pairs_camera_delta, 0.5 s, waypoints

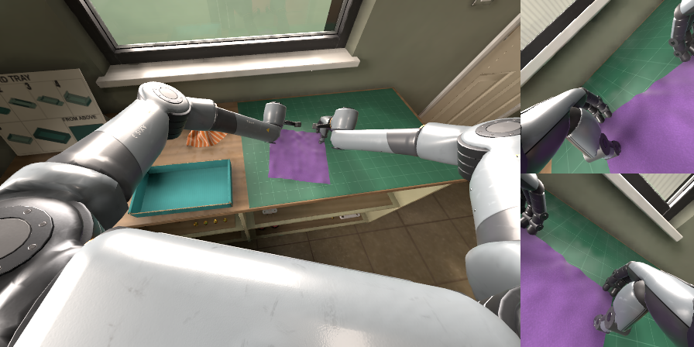R 278 -174 802, 0 50 87, 11 -86 49, 46, tips 17 16 124, 26 78 125, 6 78 124, -15 78 121. L 76 -195 815, -1 49 87, -10 86 -49, 45, tips 17 -16 123, 26 -77 125, 6 -78 124, -15 -78 121. Base. Head 10 60. Camera 1427, 0 -50 -87

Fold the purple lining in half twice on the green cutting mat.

R: position x=+0 y=+2 z=+4 rotation rx=-0.5 ry=+0.0 rz=+0.0 grip=-10 thumb thumb_x=+0 thumb_y=+5 thumb_z=+0 index index_x=+0 index_y=-5 index_z=+0 middle middle_x=+0 middle_y=-5 middle_z=+0 ring ring_x=+0 ring_y=-5 ring_z=+0 | L: position x=+1 y=+2 z=+2 rotation rx=-0.5 ry=+0.0 rz=+0.0 grip=-10 thumb thumb_x=+0 thumb_y=-5 thumb_z=+0 index index_x=-1 index_y=+5 index_z=+0 middle middle_x=+0 middle_y=+4 middle_z=+0 ring ring_x=+0 ring_y=+6 ring_z=+0 | base forward=+0 left=+0 turn_left=+0.0 | head pan=-0.1 tilt=-0.1
